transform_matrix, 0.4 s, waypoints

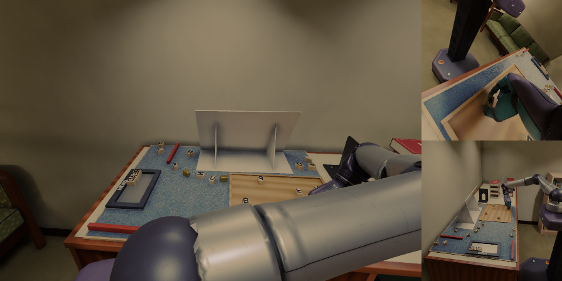R 415 -348 34, 0 0 -100, -40 92 0, 16, tips 15 24 125, 15 66 126, 7 44 74, -10 41 66, -22 39 60. Base. Camera -75 -59 544, 89 8 -44, 9 -100 -1
matrix: -0.918 -0.396 0.001 0.415 -0.396 0.918 0.002 -0.348 -0.001 0.002 -1.000 0.034; gripper: 0.016; thumb: 0.015 0.024 0.125; index: 0.015 0.066 0.126; middle: 0.007 0.044 0.074; ring: -0.010 0.041 0.066; little: -0.022 0.039 0.060
base: 0.000 0.000 0.000

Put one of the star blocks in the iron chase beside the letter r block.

matrix: -0.918 -0.396 0.001 0.417 -0.396 0.918 0.002 -0.344 -0.002 0.002 -1.000 0.067; gripper: 0.000; thumb: 0.017 0.038 0.121; index: 0.017 0.053 0.122; middle: 0.007 0.044 0.071; ring: -0.010 0.041 0.063; little: -0.021 0.039 0.057
